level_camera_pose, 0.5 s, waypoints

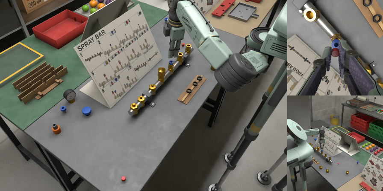R 131 680 866, -1 100 0, 22 0 -98, 13. Base. Camera 830, 0 75 67, 100 0 0
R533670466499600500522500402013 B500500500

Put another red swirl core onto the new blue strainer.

R533672466500600500522500403009
